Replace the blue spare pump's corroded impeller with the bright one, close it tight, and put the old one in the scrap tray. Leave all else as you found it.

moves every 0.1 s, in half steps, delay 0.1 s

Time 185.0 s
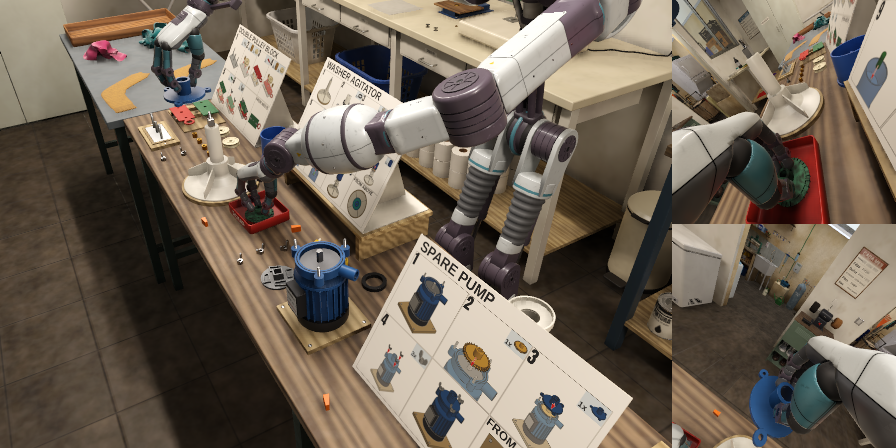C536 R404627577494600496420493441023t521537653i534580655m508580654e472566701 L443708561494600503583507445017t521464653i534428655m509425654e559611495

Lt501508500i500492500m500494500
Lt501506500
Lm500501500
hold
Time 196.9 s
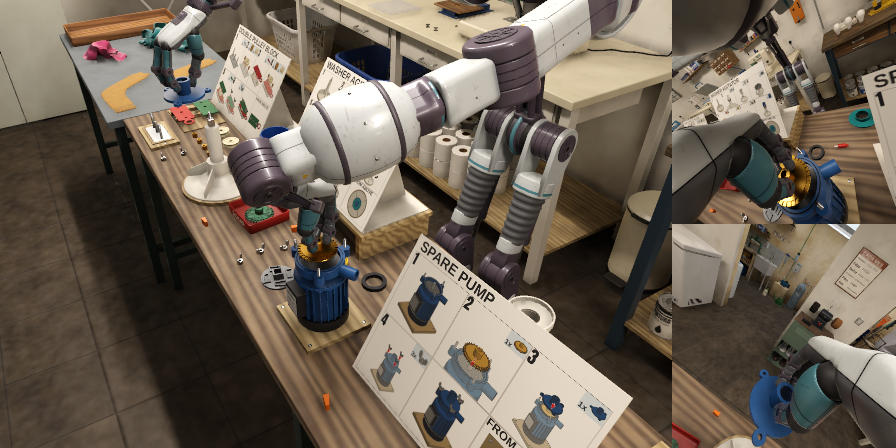C536 R404627577494600496420493441023t521537653i534580655m508580654e472566701 L487662465503600507455507411011t521462653i535432655m509430654e567586481

hold
L503502503
L507508507
L507512507
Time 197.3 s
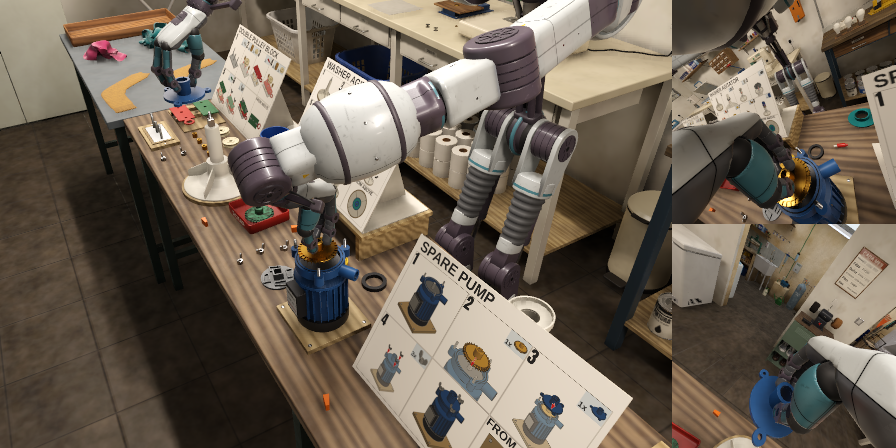C536 R404627577494600496420493441023t521537653i534580655m508580654e472566701 L487663465503600506455507411011t521462653i535432654m509430654e568586480

L504516504
hold
L501516501
Lt503481495m500507497
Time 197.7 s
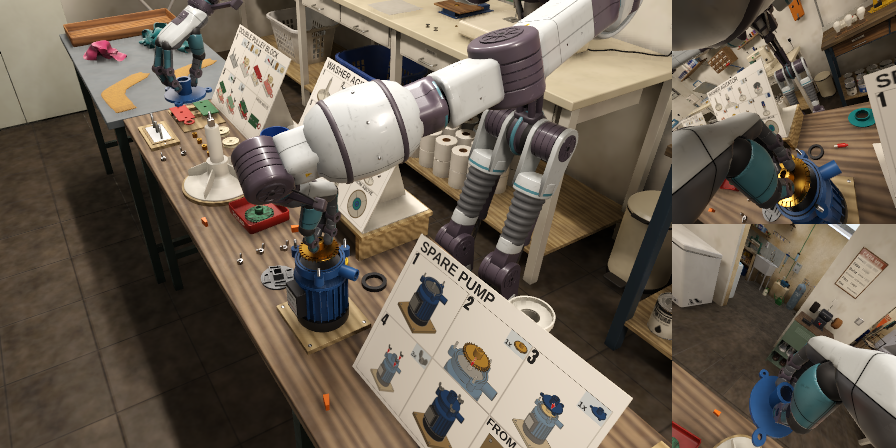C536 R404627577494600496420493441023t521537653i534580655m508580654e472566701 L487663466502600505455506411010t520462653i534433654m508430654e568586480

hold
hold
L501506501
L501496501
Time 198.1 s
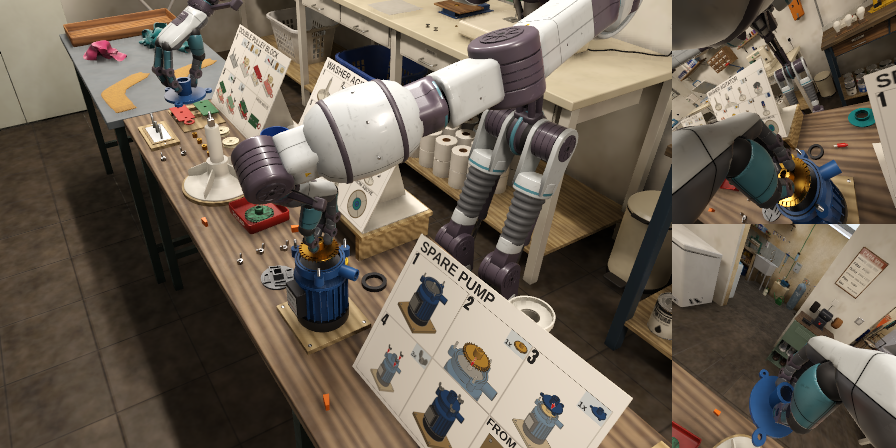C536 R404628577495600496420493441023t521537653i534580655m508580654e472566701 L487663466502600505455506411010t521462653i534433654m509430654e569586480

L501494501
hold
hold
hold
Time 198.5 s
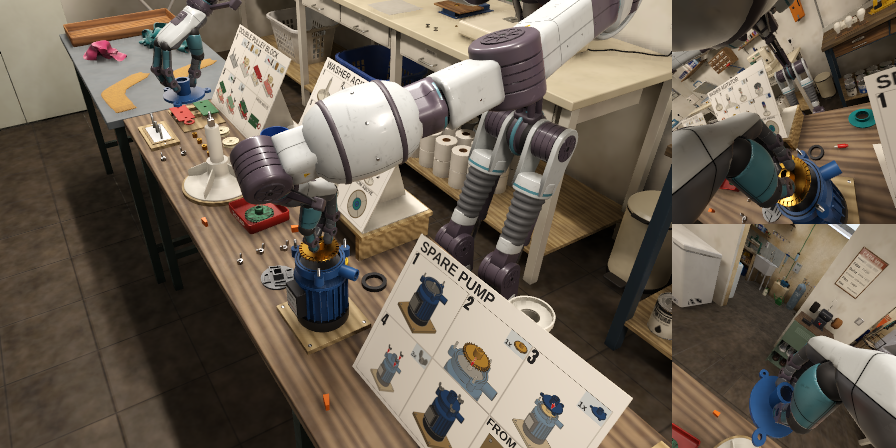C536 R404627577494600496420493441023t521537653i534580655m508580654e472566701 L487662466503600506455507411011t521462653i535432655m509430654e569586479

hold
hold
L503506500500506500500
L503510500500510500500
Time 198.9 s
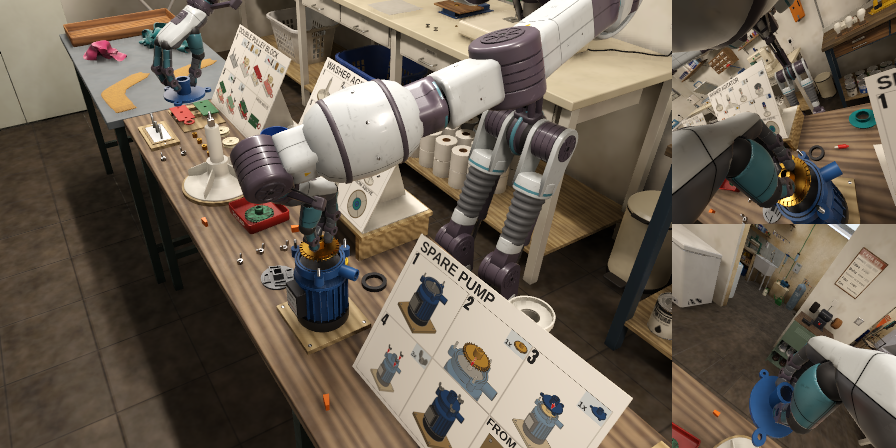C536 R404627577494600496420493441023t521537653i534580655m508580654e472566701 L487662466503600506455507411011t521462653i535432655m509430654e569586479

L503512500500508500500
L501516499
L501516499
hold
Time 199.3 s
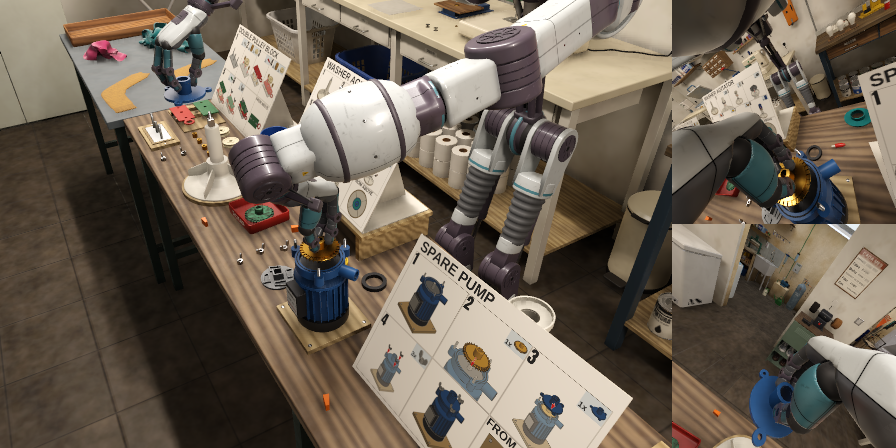C536 R404627577494600496420493441023t521537653i534580655m508580654e472566701 L488663466503600506451506413010t522461653i535432655m509430654e567586481

Lt500482495i497510497
hold
Lt501482495
L501506499
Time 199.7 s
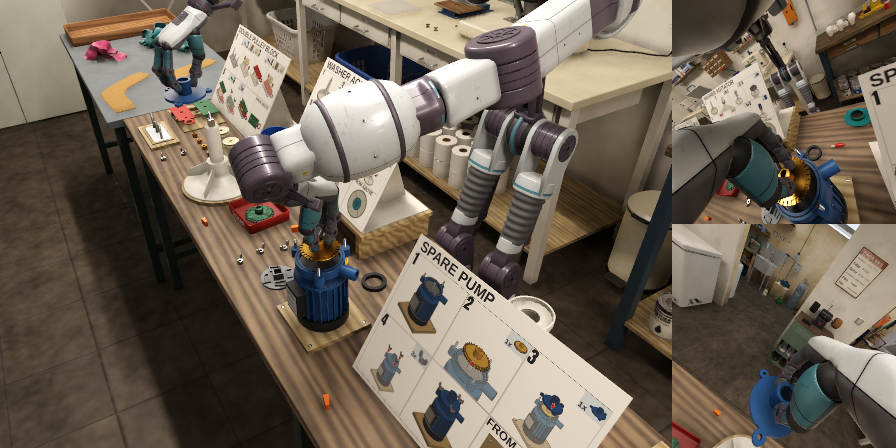C536 R404627577494600496420493441023t521537653i534580655m508580654e472566701 L488663466503600505450506413010t521461653i534432655m509430654e567586481

L501496499e499492499
L501494499e499492499
Le499496499
hold
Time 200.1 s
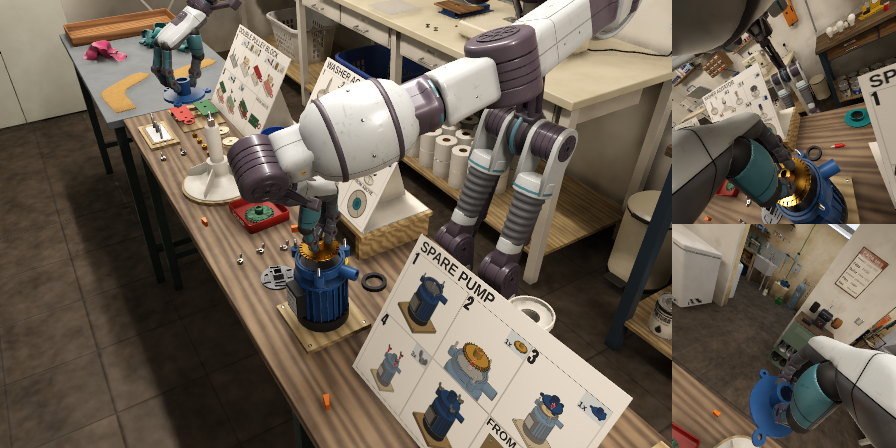C536 R404627576494600496420493441023t521537653i534580655m508580654e472566701 L488662466503600506450507413011t521461653i534432655m509429654e568585480

hold
hold
hold
L501502501
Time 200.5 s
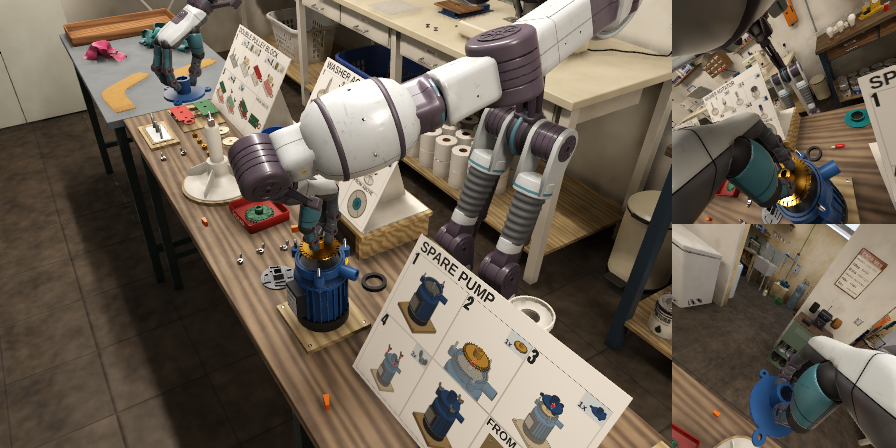C536 R404627577494600496420493441023t521537653i534580655m508580654e472566701 L488662466503600506450507413011t521461653i534432655m509429654e568585480

hold
hold
hold
L501500501
hold
